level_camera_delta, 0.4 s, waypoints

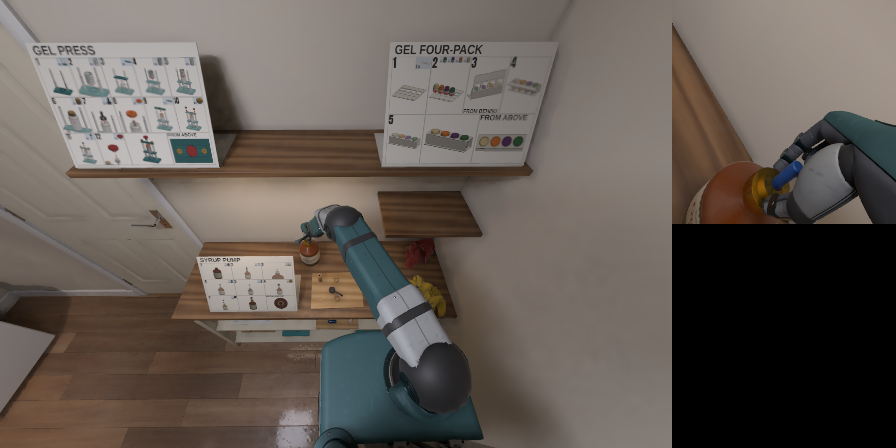R -144 922 651, -3 100 -2, -39 1 92, 13, tips 10 27 125, 19 66 125, 7 44 70. Base. Camera 1912, 0 78 63, 100 0 0

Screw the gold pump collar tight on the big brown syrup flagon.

R500501500500500500507t504495499i496506499m500500499
